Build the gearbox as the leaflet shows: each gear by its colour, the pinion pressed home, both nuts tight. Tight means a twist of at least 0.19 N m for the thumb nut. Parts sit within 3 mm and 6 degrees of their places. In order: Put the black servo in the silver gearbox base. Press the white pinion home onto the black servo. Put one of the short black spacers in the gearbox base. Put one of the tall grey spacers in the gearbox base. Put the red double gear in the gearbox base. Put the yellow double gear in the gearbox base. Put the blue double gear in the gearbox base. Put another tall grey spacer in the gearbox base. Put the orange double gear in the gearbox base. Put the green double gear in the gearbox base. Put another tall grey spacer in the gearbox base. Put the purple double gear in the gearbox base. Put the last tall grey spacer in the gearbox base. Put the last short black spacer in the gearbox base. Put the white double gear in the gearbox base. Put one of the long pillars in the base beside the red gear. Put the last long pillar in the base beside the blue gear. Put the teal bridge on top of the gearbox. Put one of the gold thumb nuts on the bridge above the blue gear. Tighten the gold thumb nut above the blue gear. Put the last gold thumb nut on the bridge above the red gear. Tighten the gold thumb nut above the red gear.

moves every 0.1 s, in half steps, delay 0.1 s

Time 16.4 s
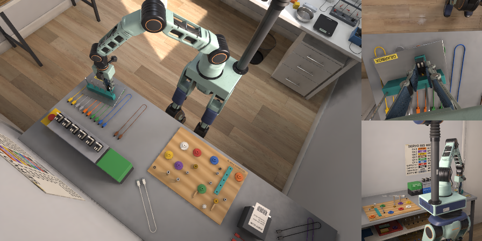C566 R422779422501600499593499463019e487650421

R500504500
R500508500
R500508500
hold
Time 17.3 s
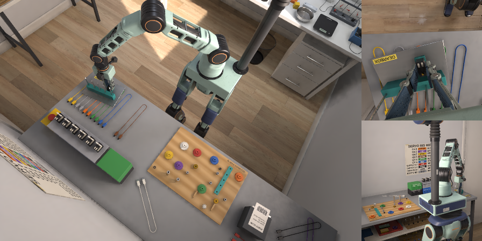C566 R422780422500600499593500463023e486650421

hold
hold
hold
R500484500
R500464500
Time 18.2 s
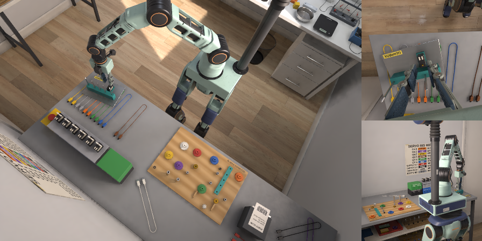C566 R422763422500600499593500463027e492643422

R541430451500502497500
R568474416500504497500
R580498403502504499500
R580502403500504500506
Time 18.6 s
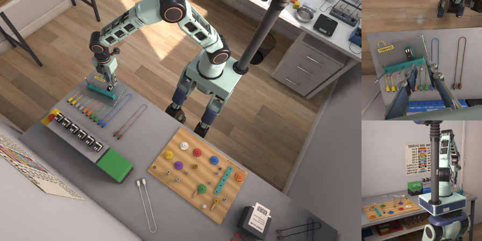C566 R433751409500600499592500462027e503632417

R580504403499504498500
R580506403499504498500
R582508401
R582508401499504498500
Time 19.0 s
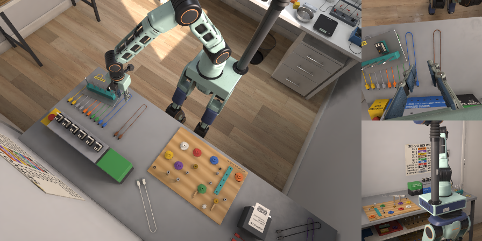C566 R451752388500600499591500459033e514626408

R579508401
R579510401502504499500
R578512404500504500500
R581512404499504498500
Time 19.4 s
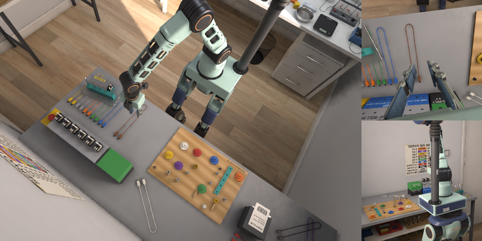C566 R468754366500600500590500456033e523624399

R582510406499504498500
R580510405
R580512403499502498500
R580512403499504498500
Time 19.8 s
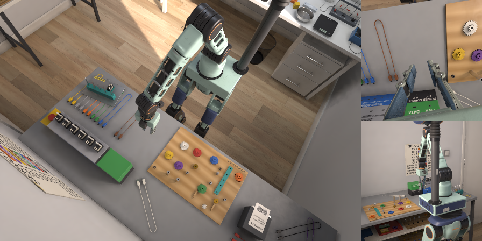C566 R486756345500600500589500454033e530625390

R578510404500504500500
R583512403500504500500
R581514404497504500500
R580514403497504500500
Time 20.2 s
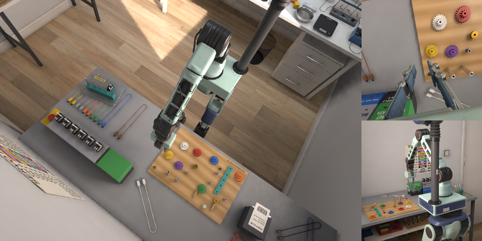C566 R504759323500600500587500451033e538629379

R580514405
R581516407499504498500
R581516407e543542447
R580516405498504501500e546548447
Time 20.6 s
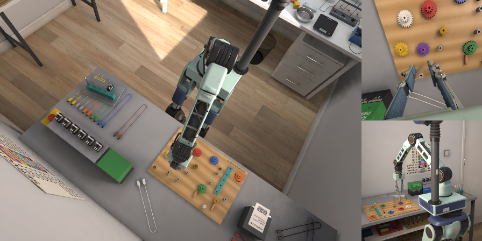C566 R522762302501600500586499448033e545637368

R580518403e541556448
R578522404497504500500
R578524404
R578526406499504498500
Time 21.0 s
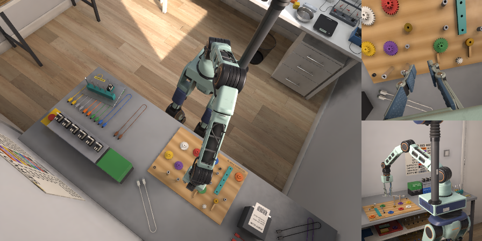C566 R540766281500600500584500446033e555649356

R573528413
R562530423498502501500
R550530439
R536530454497502500500
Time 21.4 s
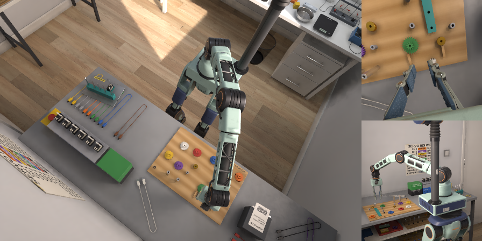C566 R555772263500600501583501444033e561670345

R519526472
R508518487
R504508495
hold
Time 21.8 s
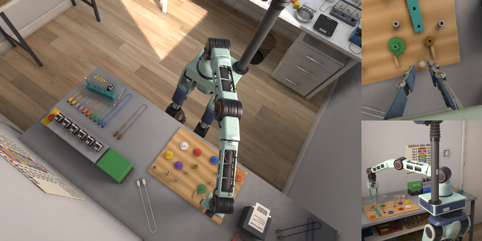C566 R559777258500600500583500444033e563683342

hold
hold
hold
R499514498500502500500
